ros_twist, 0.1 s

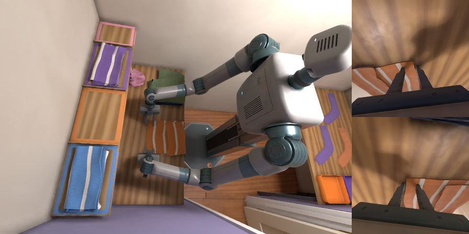R 571 -38 18, -5 47 -88, -100 1 6, 38. L 560 153 18, -5 -47 -88, 100 0 -6, 38. Base. Camera 584 338 1202, -16 -35 -92, -98 -1 17

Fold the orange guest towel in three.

right_twist: {linear: {x: -0.001, y: 0.000, z: 0.000}, angular: {x: 0.03, y: -0.07, z: 0.00}}
right_gripper: {position: 0.028}
left_twist: {linear: {x: -0.009, y: -0.003, z: -0.002}, angular: {x: 0.00, y: 0.00, z: 0.00}}
left_gripper: {position: 0.033}
cmd_vel: {linear: {x: 0.000, y: 0.000}, angular: {z: 0.00}}
